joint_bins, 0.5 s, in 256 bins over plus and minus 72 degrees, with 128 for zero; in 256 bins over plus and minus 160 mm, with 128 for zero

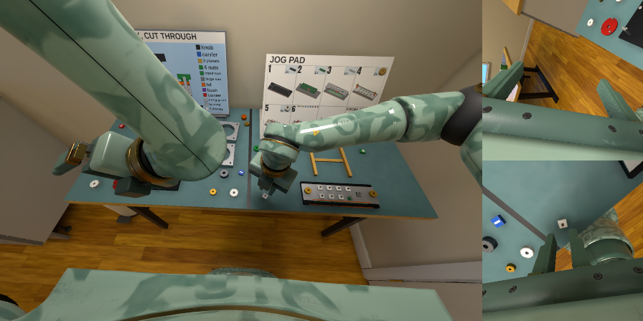R joints 95 23 -109 115 -128 87 101, 381 -64 839, 0 0 -100, -53 -85 0, 20. L joints 152 -1 -134 138 156 -105 139, 291 242 1047, 3 85 -53, 20 -52 -83, 110. Torso joints 288. Base. Camera 157 3 1312, 56 3 -83, 5 -100 0

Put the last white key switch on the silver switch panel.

124 127 126 125 125 125 128 66 128 128 128 128 128 128 128 255 128 128 128 128
